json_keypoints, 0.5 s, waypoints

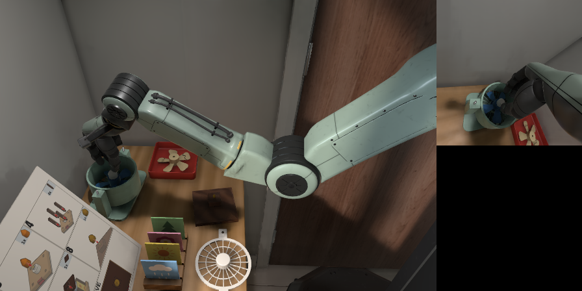R 763 -160 875, 0 0 -100, 75 -66 0, 25, tips 19 34 149, 31 79 150, 9 77 149, -13 48 80. Base. Camera 468 411 1426, 3 -76 -65, -100 -4 0
{"arm": {"points": [763.3, -160.6, 995.0, 746.0, -145.5, 875.1, 780.0, -175.1, 874.9], "thumb": [19.4, 33.9, 148.9], "index": [31.0, 79.2, 150.2], "middle": [8.5, 77.0, 149.2], "ring": [-13.2, 48.3, 79.9]}, "base": [0.0, 0.0, 0.000]}

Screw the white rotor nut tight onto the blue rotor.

{"arm": {"points": [763.4, -160.5, 995.0, 724.5, -126.5, 875.1, 801.6, -193.8, 874.8], "thumb": [19.5, -12.8, 147.5], "index": [19.3, 125.3, 148.9], "middle": [7.8, 52.7, 91.3], "ring": [-13.2, 48.2, 79.3]}}
